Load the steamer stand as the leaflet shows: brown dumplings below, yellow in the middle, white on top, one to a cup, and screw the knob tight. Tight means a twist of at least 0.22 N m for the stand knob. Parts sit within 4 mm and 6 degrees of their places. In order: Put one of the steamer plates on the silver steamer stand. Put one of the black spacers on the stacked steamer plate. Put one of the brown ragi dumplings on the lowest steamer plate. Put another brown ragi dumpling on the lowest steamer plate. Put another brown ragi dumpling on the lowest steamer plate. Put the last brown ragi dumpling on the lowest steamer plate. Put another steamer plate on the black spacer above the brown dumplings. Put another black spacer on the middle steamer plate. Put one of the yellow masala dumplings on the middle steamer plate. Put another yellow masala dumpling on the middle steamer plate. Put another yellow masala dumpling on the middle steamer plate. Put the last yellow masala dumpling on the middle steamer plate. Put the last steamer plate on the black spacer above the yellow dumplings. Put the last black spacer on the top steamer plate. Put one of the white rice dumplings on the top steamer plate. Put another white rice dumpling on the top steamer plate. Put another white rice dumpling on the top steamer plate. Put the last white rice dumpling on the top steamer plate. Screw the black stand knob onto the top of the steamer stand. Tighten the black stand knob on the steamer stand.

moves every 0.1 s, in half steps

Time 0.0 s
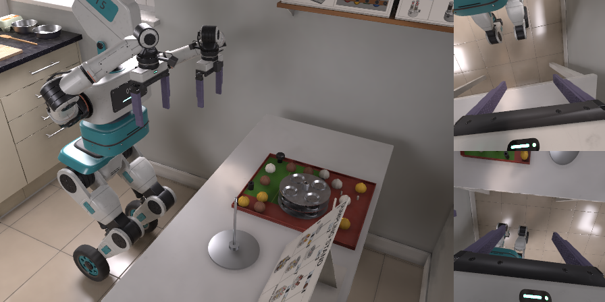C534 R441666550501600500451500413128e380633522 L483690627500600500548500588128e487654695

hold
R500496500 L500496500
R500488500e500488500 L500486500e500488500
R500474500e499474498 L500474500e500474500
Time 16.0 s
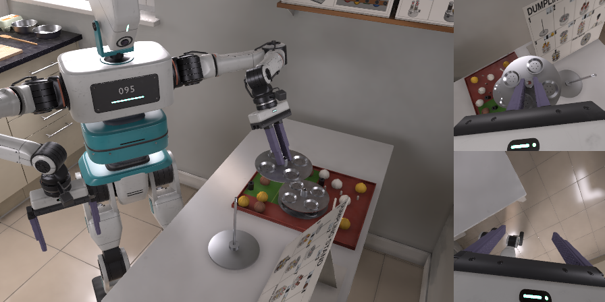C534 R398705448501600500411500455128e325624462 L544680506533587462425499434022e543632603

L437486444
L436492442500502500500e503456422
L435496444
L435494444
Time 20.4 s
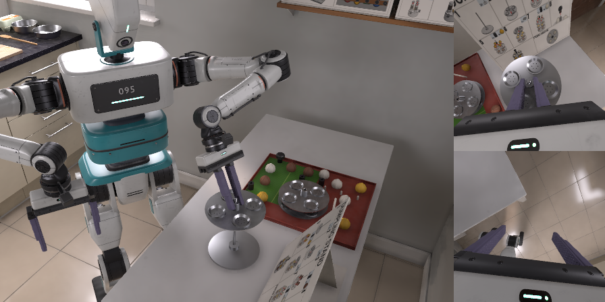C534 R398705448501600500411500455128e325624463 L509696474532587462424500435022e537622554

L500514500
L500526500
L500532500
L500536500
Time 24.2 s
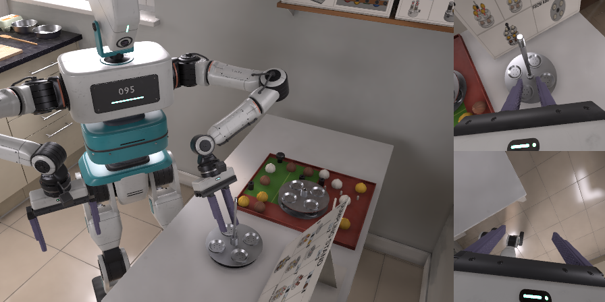C534 R398705448501600500411501455128e325624463 L505724481532587461424499436036e538636550

L518452556503512500500
L548454569501518502505
L562460576501522502500e534484656
L564464575503524500500
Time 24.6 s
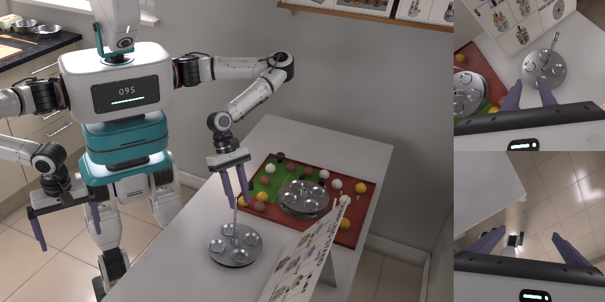C534 R398705449501600500411501455128e325624463 L515712497525587458415499448041e545631575

L564468572503524500497
L568472570503524500500
L569478571503524500500
L570484573503526500500
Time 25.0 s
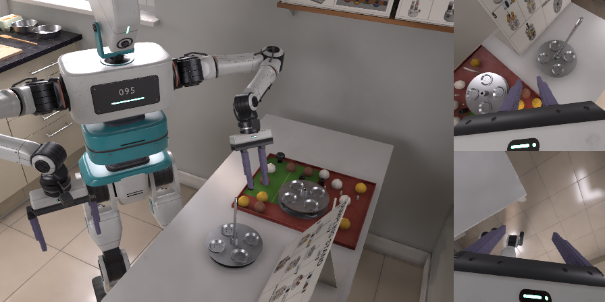C534 R398705448501600500411501455128e325624463 L529707513516588455406499465041e541640611

L573496573504528499500
L573506573504530499500
L571518575504530499500
L568526574504530499500e453530551
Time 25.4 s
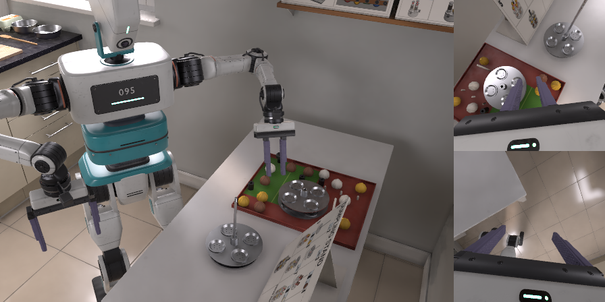C534 R398705448501600500411501455128e325624463 L545709529506589455401499486038e528650633

L564532568504528499500
L559534561502528499500
L556534561503528498500e487510512
L555532559503526498500
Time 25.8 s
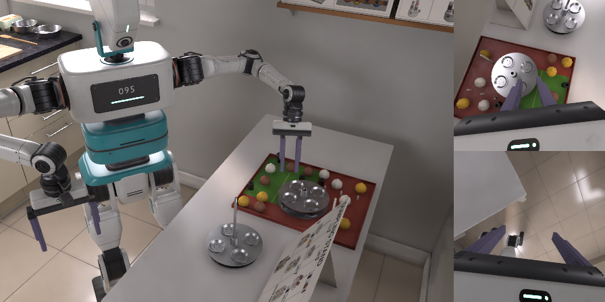C534 R398705448501600500411501455128e325624463 L558716543496590456400499507038e522654638

L555534559503526498500
L554534557503524498500e507502493
L550532553504522499500
L546528546502520499500
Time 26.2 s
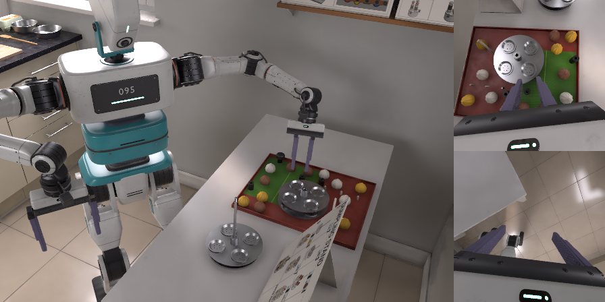C534 R398705448501600500411501455128e325624463 L568722554489590458403499523038e523654637

L533520535502516499500
L521512522502510499500
L510506510
hold
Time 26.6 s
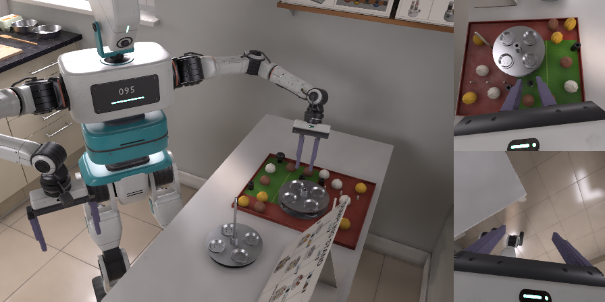C534 R398705448501600500411501455128e325624463 L573725559486590460405499531038e525653635

hold
hold
L500510500500500500503
L499520498
L498532497e504506495
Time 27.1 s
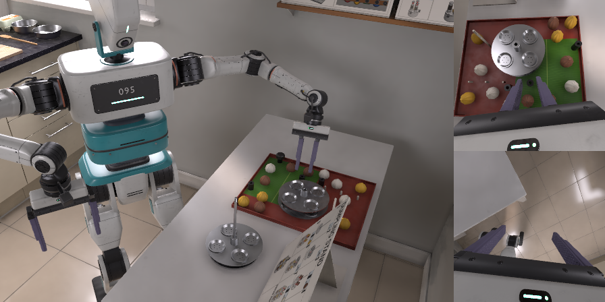C534 R398705448501600500411500455128e325624463 L573727559486591460405499531038e525653635

L499542496
L500538497502500499503
L498530501502500499495
L498522501e505490496
